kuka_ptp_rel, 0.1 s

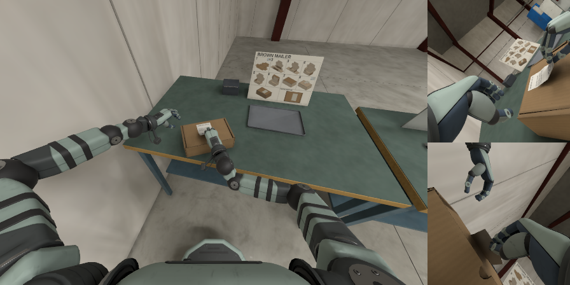R joints 50 21 94 95 -49 34 -152, 604 31 968, 83 19 -52, 46 29 84, 0, tips 13 34 104, 17 43 105, 4 42 105, -10 38 101. L joints 98 56 67 94 1 -1 -86, 641 183 1009, 45 -34 -82, -66 49 -57, 30, tips 13 -18 104, 17 -61 106, 3 -61 105, -10 -61 102. Torso joints 739. Base. Head 0 50. Camera 132 2 1468, 64 0 -77, 0 -100 0

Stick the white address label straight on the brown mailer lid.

; hold
